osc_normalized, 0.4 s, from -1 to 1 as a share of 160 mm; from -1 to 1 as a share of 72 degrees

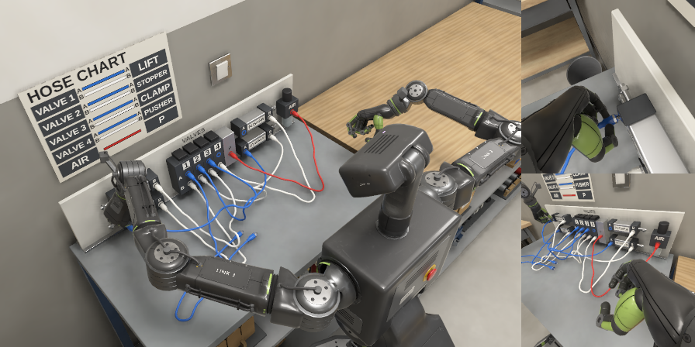R 363 -338 182, -17 65 -74, 97 26 0, 15, tips 17 26 107, 17 68 108, 6 44 74, -10 41 66, -22 39 60. L 669 331 127, 35 -40 -85, -2 -91 42, 3, tips 18 -34 106, 18 -57 107, 7 -46 62, -11 -44 56, -22 -42 51. Base. Camera -284 616 1147, 55 -46 -70, -67 -74 -4

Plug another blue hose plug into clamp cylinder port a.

[-0.002, 0.001, 0.001, 0.000, 0.000, 0.000, 0.69, 0.000, 0.000, 0.000, 0.000, 0.000, 0.000, 0.000, 0.000, 0.000, 0.000, 0.000, 0.000, 0.000, 0.000, 0.000, 0.007, 0.013, 0.003, 0.000, 0.000, 0.000, 1.00, 0.000, 0.000, 0.000, 0.000, 0.000, 0.000, 0.000, 0.000, 0.000, 0.000, 0.000, 0.000, 0.000, 0.000, 0.000, 0.000, 0.000, 0.000]
